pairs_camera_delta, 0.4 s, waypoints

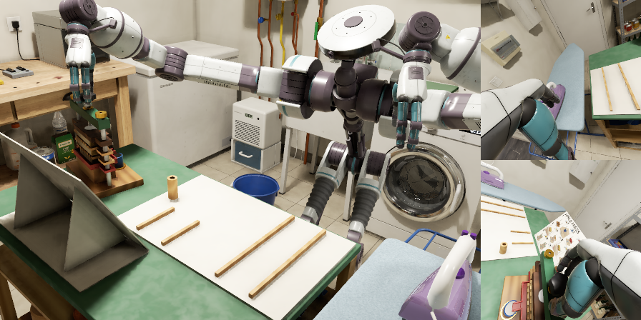R -458 -198 1273, -3 90 44, 9 44 -89, 60, tips 21 17 153, 34 98 155, 9 99 155. L 401 -73 1075, -3 90 44, 18 -43 89, 119, tips 21 14 152, 30 -130 154, 6 -130 154. Camera 684, 3 -90 -44

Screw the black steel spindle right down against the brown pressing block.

R: position x=+0 y=+1 z=+0 rotation rx=+0.6 ry=-16.3 rz=-8.8 grip=-28 thumb thumb_x=+0 thumb_y=+9 thumb_z=+0 index index_x=+0 index_y=-6 index_z=+0 middle middle_x=+0 middle_y=-9 middle_z=+0 | L: position x=+0 y=+1 z=-1 rotation rx=+0.1 ry=+0.0 rz=+0.0
